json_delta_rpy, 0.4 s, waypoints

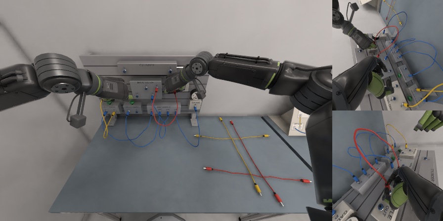R 612 -43 1144, 66 -12 -74, -6 98 -21, 3, tips 18 34 106, 19 58 108, 7 45 64, -10 43 56, -22 42 51. L 483 196 1184, 62 35 -70, -33 93 17, 13, tips 17 -27 107, 18 -67 108, 6 -44 74, -10 -40 66, -22 -39 59. Base. Head 0 40. Camera 108 1 1442, 76 0 -65, 0 -100 0

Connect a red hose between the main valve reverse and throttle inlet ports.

{"right": {"position": {"x": 5.9, "y": 0.3, "z": -0.8}, "grip": 0.00, "thumb": {"thumb_x": 0.4, "thumb_y": 5.4, "thumb_z": -2.5}, "index": {"index_x": 1.0, "index_y": -6.1, "index_z": -3.1}, "middle": {"middle_x": 0.0, "middle_y": 0.0, "middle_z": -1.0}, "ring": {"ring_x": -0.3, "ring_y": -0.7, "ring_z": 0.5}, "little": {"little_x": 0.4, "little_y": 0.0, "little_z": 0.3}}, "left": {"position": {"x": 0.4, "y": 0.1, "z": -0.3}, "grip": 0.14, "thumb": {"thumb_x": 0.0, "thumb_y": 0.5, "thumb_z": 0.2}, "index": {"index_x": 0.1, "index_y": 0.0, "index_z": 0.1}, "middle": {"middle_x": 0.0, "middle_y": -0.1, "middle_z": -0.6}, "ring": {"ring_x": 0.0, "ring_y": 0.1, "ring_z": 0.0}, "little": {"little_x": 0.1, "little_y": 0.0, "little_z": 0.1}}, "base": {"forward": 0.0, "left": -0.2, "turn_left": 0.0}}
